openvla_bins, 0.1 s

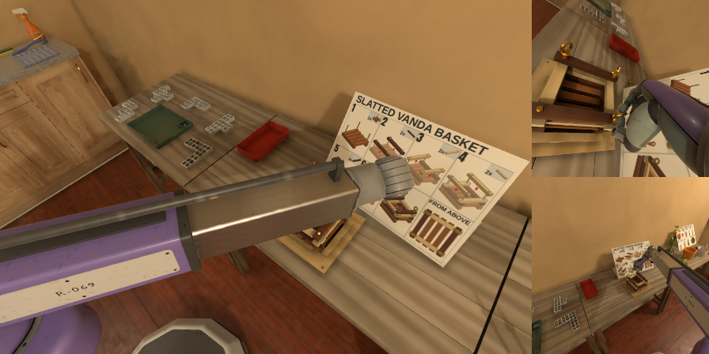R 211 68 729, 13 68 72, -35 -65 67, 0, tips 17 38 103, 19 56 103, 7 36 87, -8 31 78, -18 32 70. Base. Camera 1485, -14 -67 -73

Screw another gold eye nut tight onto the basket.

128 129 128 135 158 161 1 127 126 129 127 129 129 128 128 128 128 128 128 129 128 128 128 128 128
